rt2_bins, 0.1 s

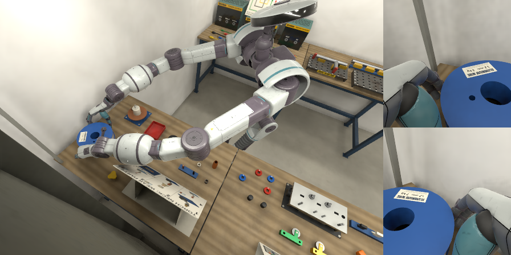R 1010 -12 50, 7 40 -91, 98 -18 0, 94, tips 18 1 152, 28 115 154, 6 114 154. L 1023 177 52, 3 -40 -92, -100 -7 0, 94, tips 17 -1 153, 29 -115 155, 6 -115 154. Base. Camera 610 758 1000, -15 -58 -80, -98 17 6

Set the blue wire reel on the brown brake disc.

0 128 134 128 128 128 128 58 128 128 128 128 128 128 128 128 128 128 122 128 128 128 128 56 129 128 128 128 128 128 128 128 128 128 128 128
